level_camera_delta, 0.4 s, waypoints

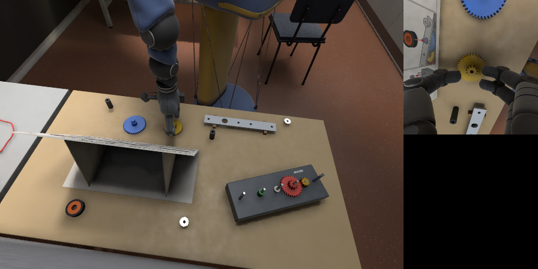R -83 611 434, 1 100 0, -2 0 100, 36, tips 0 -30 159, 15 29 160, -15 28 160. Base. Camera 1472, 4 85 53, 100 -4 0

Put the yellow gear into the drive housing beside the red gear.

R499527501500502501500t500500500i500500500m500500500 B500500500
